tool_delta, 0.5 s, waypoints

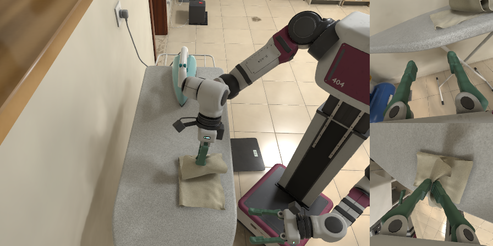R 48 648 433, -13 94 -33, 6 34 94, 2. L 207 788 291, -96 26 12, 12 -1 99, 70. Camera 1642, 0 75 67, 100 0 0

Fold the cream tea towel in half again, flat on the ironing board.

R519564435503511504498 L500500500500500500500
